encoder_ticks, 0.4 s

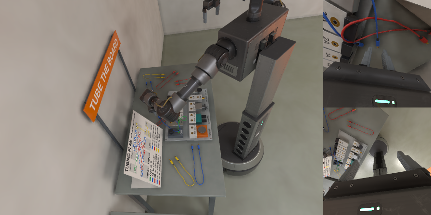R joints 130 13 -86 115 -83 41 -164, 381 -66 1402, 0 0 -100, 0 -100 0, 110. L joints 3 64 -16 93 -68 -22 -119, 377 533 923, 15 -9 -98, 49 87 0, 28. Torso joints 939. Base. Camera -455 929 2083, 56 -30 -77, -64 -75 -18
3531,2193,1068,3352,1099,2514,178,110,2078,2779,1862,3107,1271,1799,699,28,939,0,0,2048

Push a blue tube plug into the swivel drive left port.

3532,2193,1068,3351,1099,2514,178,110,2053,2743,1867,3077,1318,1756,782,28,939,0,0,2048
